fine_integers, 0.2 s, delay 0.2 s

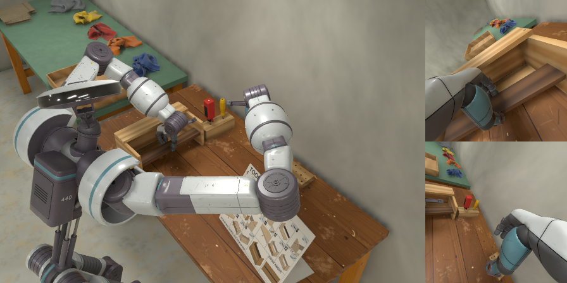R 707 -239 403, 5 1 -100, 86 50 5, 74, tips 21 10 153, 30 105 155, 6 105 154. L 614 187 99, 0 0 -100, -15 -99 0, 43, tips 22 -26 153, 31 -90 154, 6 -90 155. Base. Camera -428 -1016 1500, 57 50 -66, 65 -76 -1
70692,-23940,40268,15470,26934,538,7436,2131,1028,15306,3014,10467,15501,606,10540,15421,61425,18737,9932,31286,-2342,36,4312,2188,-2647,15301,3094,-8970,15425,625,-9029,15459,0,0,0

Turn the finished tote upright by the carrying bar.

70675,-23932,40288,15469,26932,539,7444,2147,1034,15307,3019,10485,15502,603,10538,15425,61573,19675,11571,30243,-2254,14,2815,2651,-7427,13482,2976,-5742,14399,658,-7099,14832,4,2,2
